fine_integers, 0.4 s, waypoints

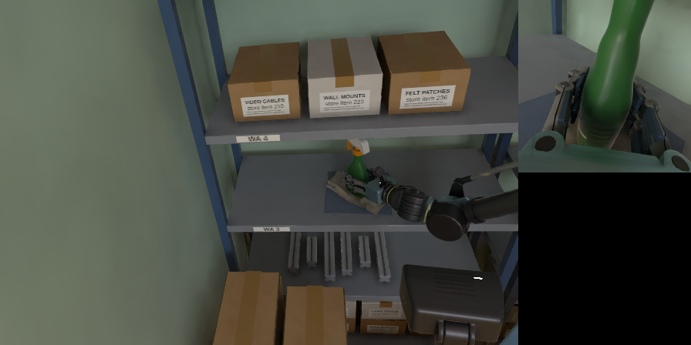R 151 767 62, 12 98 -17, 99 -13 -1, 52. Camera -683 70 958, 43 66 -62, 77 -62 -12
15099,76710,6209,-14395,-12598,-11988,5203

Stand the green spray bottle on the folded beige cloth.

15093,76725,6159,-14406,-12601,-11979,7909
